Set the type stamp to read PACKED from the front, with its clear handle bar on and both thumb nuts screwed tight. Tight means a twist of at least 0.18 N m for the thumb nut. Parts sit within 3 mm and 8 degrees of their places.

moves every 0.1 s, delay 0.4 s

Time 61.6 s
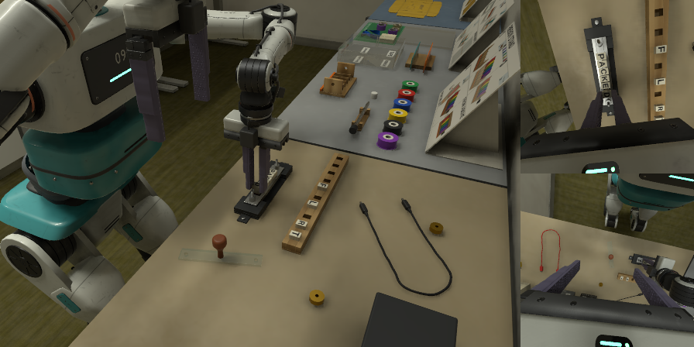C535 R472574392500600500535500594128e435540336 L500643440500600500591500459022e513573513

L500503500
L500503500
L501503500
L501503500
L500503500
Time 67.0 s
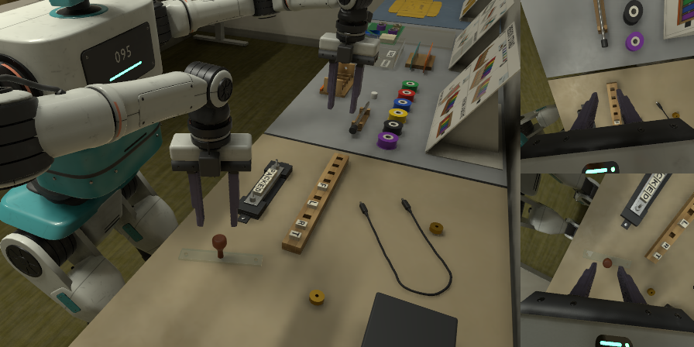C535 R482629395500600500600500499050e440549335 L552616486500600500591500459045e505564542

R501514500
R500512500
R500510500
R500507500
R500505500
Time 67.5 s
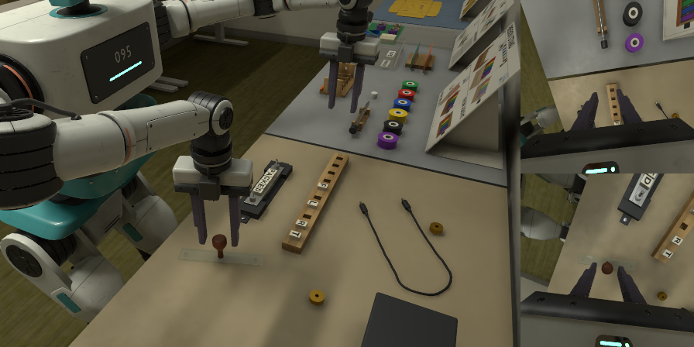C535 R482642395500600500599500489050e442554335 L553616487500600500591500459045e505564542

R500503500
hold
hold
R500500500500500500494
hold
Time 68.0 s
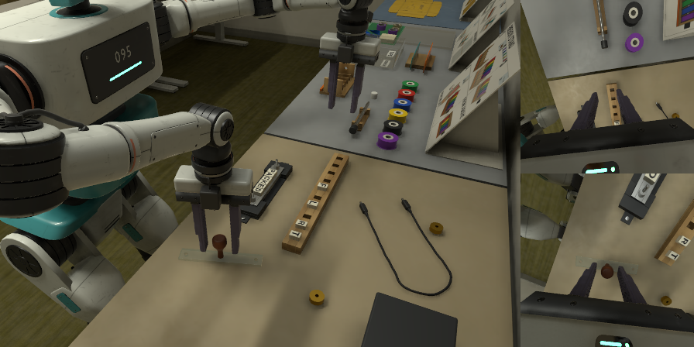C535 R482646395500600500599500490050e442557335 L553616487500600500591500459045e505564542

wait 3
R500500500500500500494
hold
R500500500500500500494
hold
R500500500500500500494
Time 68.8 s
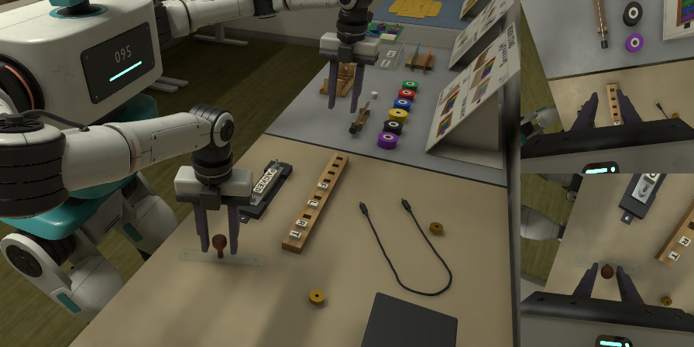C535 R482646395500600500599500490044e443557335 L553616487500600500591500459045e505564542

hold
R500500500500500500494
hold
R500500500500500500494
hold
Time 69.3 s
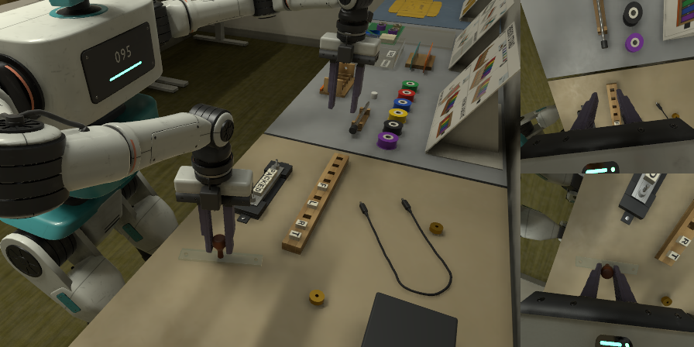C535 R482646395500600500599500490027e443557335 L553616487500600500591500459045e505564542

hold
R500498500
R500496500
R499492500
R499489500
R500485501500497500500
R500481501500493501500
R501477503500489501500
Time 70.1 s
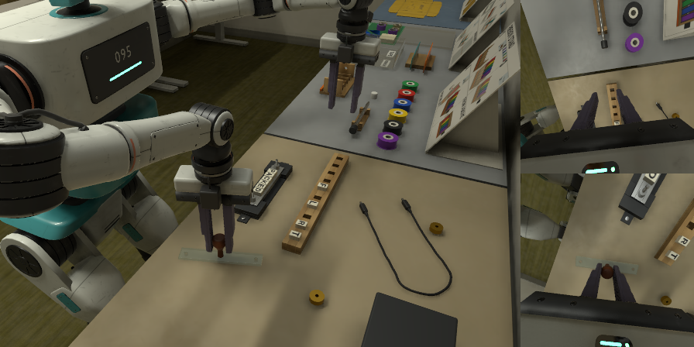C535 R482646395500600500599500490026e442557335 L553616487500600500591500459045e505564542

R503475507500485500500
R506478514500483500500e507488510
R509483521500483500500 Le499497501
R511491525500483500500
R512497527500482500500
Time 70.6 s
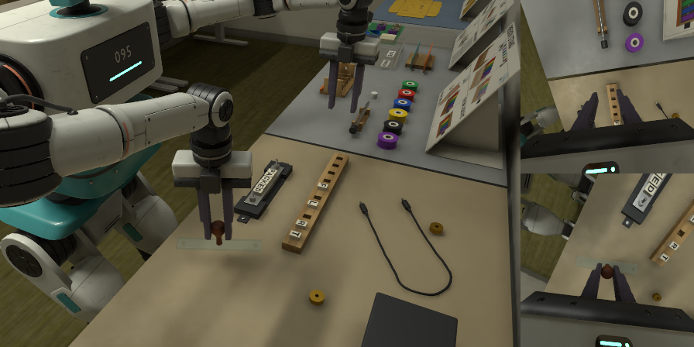C535 R482638395500600500600500497026e441553335 L553616487500600500591500459045e505564542

R512500528501482500500
R513499530501483500500
R513500530500483500500
R513500530500483499500
R513499530501483499500
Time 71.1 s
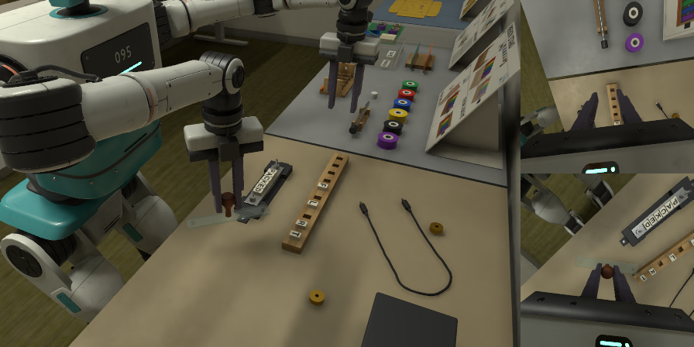C535 R487629407500600499595501532026e449549344 L553616487500600500591500459045e505563542

R512499529501483500500
R512499529500482500500
R512499529500482499500
R512500529500483499500
R512500530500483500500
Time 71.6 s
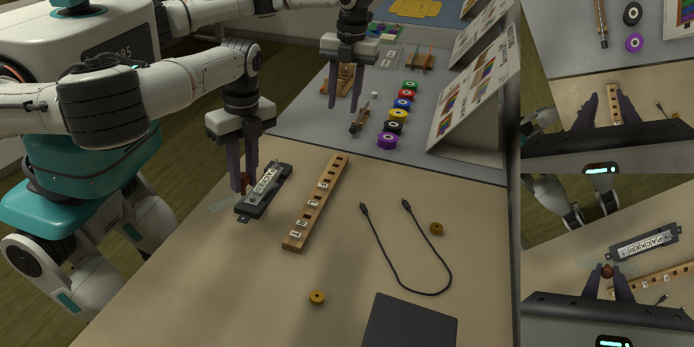C535 R494629423500600500579500562026e460551357 L553616487500600500591500459045e505563542

R512500529501484500500e509501529
R512500526501487499500
R510502522500492499500
R507505518500496499500
R504508511500498499500
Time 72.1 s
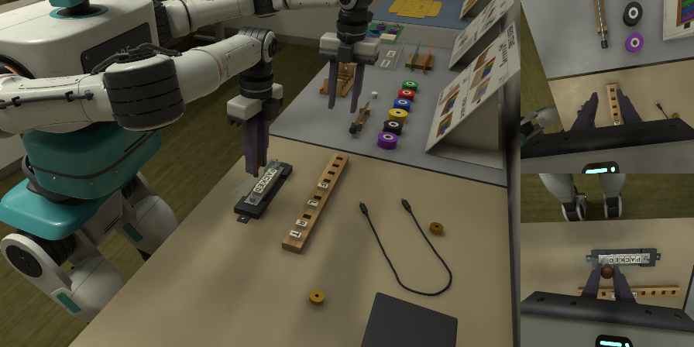C535 R500628438499600499557501582026e467554374 L553616487500600500591500459045e505563542

R501510504
R500509500
R500506499
hold
hold
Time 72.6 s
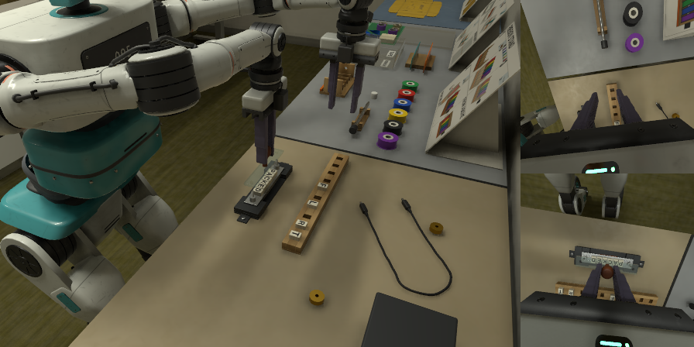C535 R505631451500600499541501591026e469556385 L553617487500600500591500459045e505563542

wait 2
R501500499500499500500
R501501498
R500503499
R500503500
R500503500
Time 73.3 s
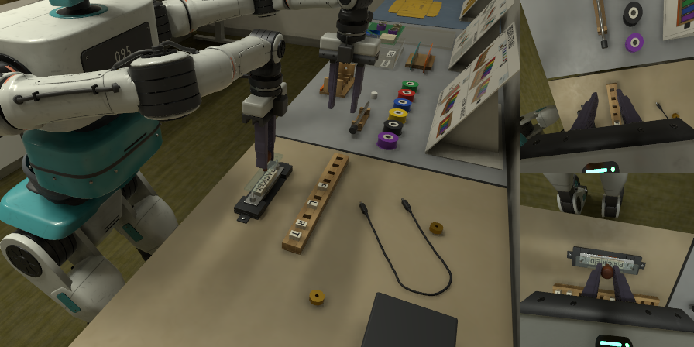C535 R505633451500600500541500591026e470557385 L553616487500600500591500459045e505563542

R500503500
R499504500
R499504500
R500503500
R500503500
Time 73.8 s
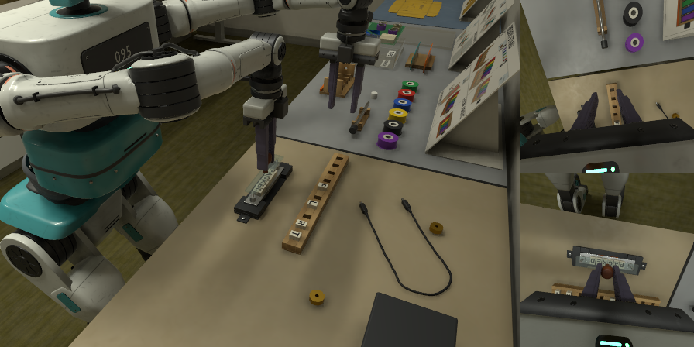C535 R505635450500600500540500592026e470558385 L553616487500600500591500459045e505563542

R500504500
R500504500
R500503500
R500502500
R499502500
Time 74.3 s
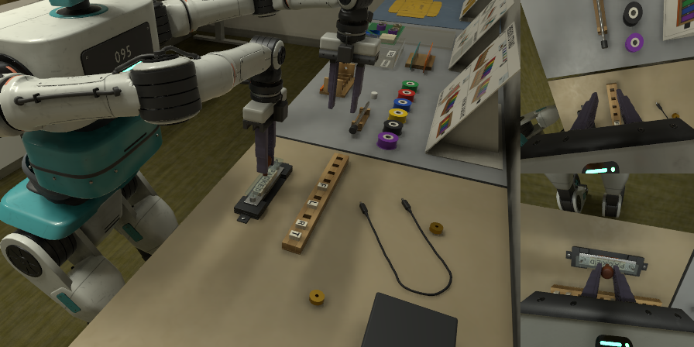C535 R505636450500600500540500592026e470559385 L553616487500600500591500459045e505563542

R499502500
hold
hold
R500501500500500500518
hold
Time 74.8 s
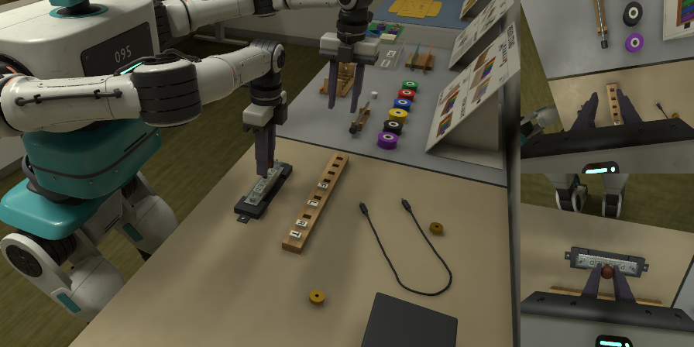C535 R505638450500600500540500592026e470560385 L553616487500600500591500459045e505563542

hold
R500500499500500501500
hold
hold
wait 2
R500499501
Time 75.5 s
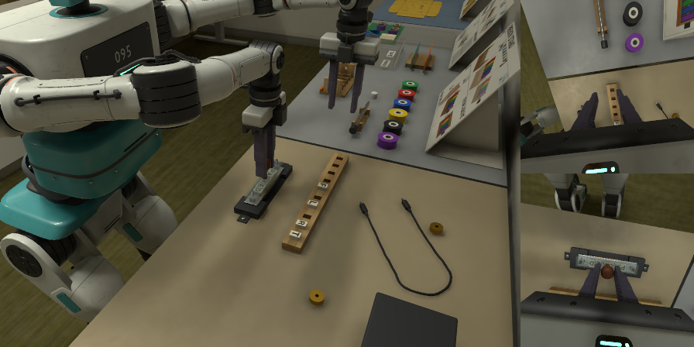C535 R505639450500600500540500592032e470560384 L553616487500600500591500459045e505563542

R500496501
R500492500
R500488500
R500484500
R500480499
R501477495500501500500
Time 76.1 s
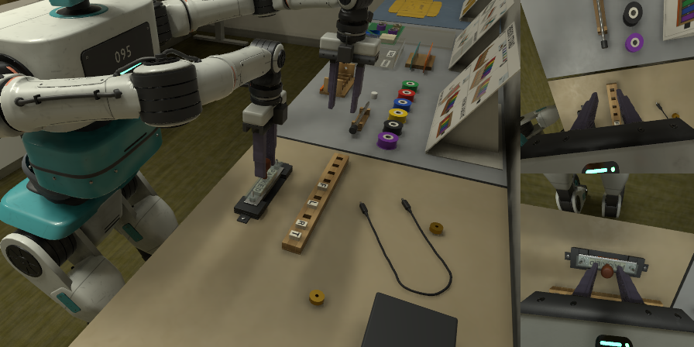C535 R505637450499600500540500592044e470560384 L553616487500600500591500459045e505563542

R503477490500503500500
R505485480500506500500
R508494470500510500500
R509501465500513500500
R508503464500515500500
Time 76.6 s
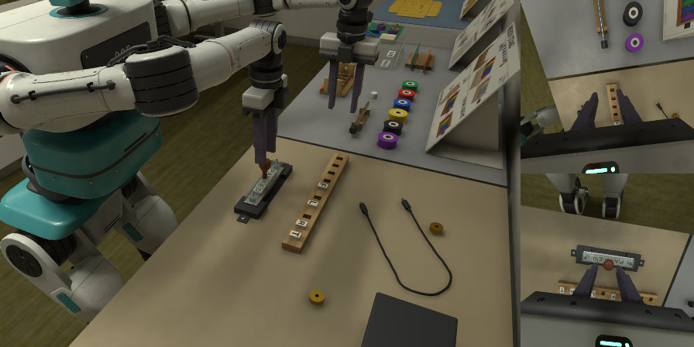C535 R505628449500600500541500591044e469555383 L553616487500600500591500459045e505563542

R509505463500516500500
R510505463499517500500
R510505463499517501500
R510505463500516501500
R510506463500516500500
